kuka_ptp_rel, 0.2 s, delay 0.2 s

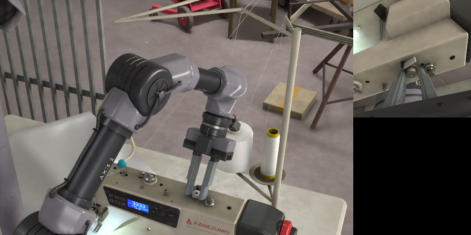R joints -27 41 82 -39 107 137, 398 161 242, -42 -32 -85, 60 -80 0, 26. Torso joints 126. Camera -38 -756 1182, 32 75 -58, 92 -39 0

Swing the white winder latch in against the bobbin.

PTP_REL {A1 0.02, A2 -0.35, A3 -0.14, A4 -0.32, A5 0.65, A6 -0.38}
